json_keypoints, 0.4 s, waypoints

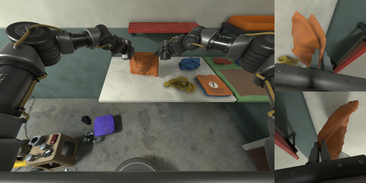R 791 -139 1043, 68 41 -60, -66 -1 -75, 7. L 794 27 1044, 69 -40 -60, 66 0 75, 8. Base. Head 0 49. Camera 129 0 1393, 66 0 -75, 0 -100 0
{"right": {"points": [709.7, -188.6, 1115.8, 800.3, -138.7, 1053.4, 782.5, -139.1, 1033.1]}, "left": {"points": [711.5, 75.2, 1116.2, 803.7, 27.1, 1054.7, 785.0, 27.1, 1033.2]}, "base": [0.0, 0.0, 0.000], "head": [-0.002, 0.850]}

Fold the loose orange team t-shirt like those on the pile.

{"right": {"points": [705.4, -184.9, 1055.3, 802.0, -134.8, 1003.4, 787.9, -135.0, 982.9]}, "left": {"points": [706.3, 77.8, 1052.7, 804.9, 30.0, 1001.9, 789.6, 29.8, 979.7]}, "base": [-0.1, 0.0, 0.000]}
